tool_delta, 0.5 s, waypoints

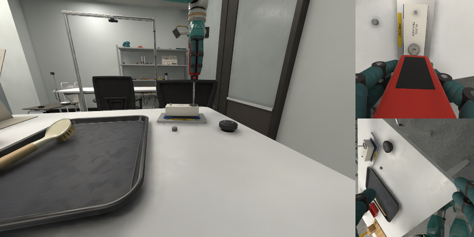R 369 -45 129, -47 77 44, 56 64 -52, 109, tips 0 -64 145, 12 63 146, -12 62 147. L 66 -34 518, 0 100 1, 6 -1 100, 35, tips 0 25 145, 12 -27 146, -12 -27 146. Base. Head 22 17. Camera 915, 0 30 96, 100 0 0

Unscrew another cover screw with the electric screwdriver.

R500500500500500500501t500500500i500500500m500499500 L500500503500500500485t500470487i500525491m500524492 E501500
